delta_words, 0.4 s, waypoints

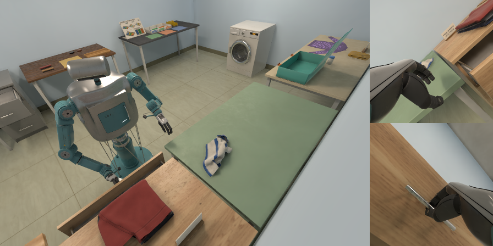R -507 1093 581, 58 48 -66, 33 -88 -36, 0, tips 15 44 123, 19 54 124, 5 54 123. L -187 880 891, 23 94 -25, -63 34 70, 46, tips 15 -16 124, 21 -77 125, 4 -77 125. Base. Camera 1745, -4 67 74, 100 7 0

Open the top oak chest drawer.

R left 97 up 5 away 109 tipnear 1 tipright 1t504524488i502486493m500496498 L away 1 tipaway 0 open 1t500500500i500500500m500500500 B500500500
